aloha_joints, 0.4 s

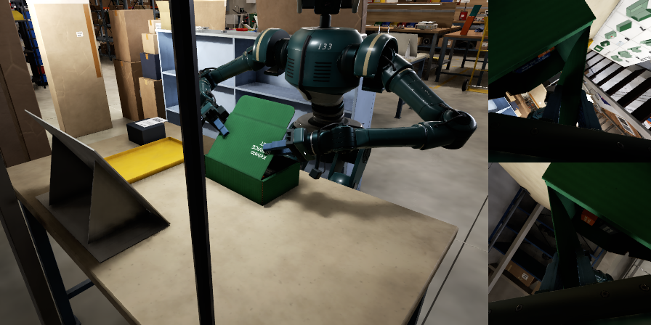R joints 40 58 -57 115 -66 27 -103, 445 -78 142, 31 90 -29, -70 1 -71, 21. L joints 38 60 -54 112 -60 31 -108, 454 101 142, 31 -90 -30, 70 0 71, 23. Torso joints 370. Base. Camera 1152 644 527, -66 -61 -43, -68 74 -1
[0.666, 1.040, -0.939, 1.963, -1.052, 0.533, -1.892, 0.21, 0.695, 1.010, -0.999, 2.003, -1.148, 0.467, -1.792, 0.19, 0.370, 0.000, 0.000, 0.000]

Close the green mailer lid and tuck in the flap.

[0.667, 1.037, -0.941, 1.960, -1.053, 0.534, -1.888, 0.21, 0.692, 1.003, -0.996, 1.999, -1.155, 0.470, -1.789, 0.24, 0.370, 0.000, 0.000, 0.000]
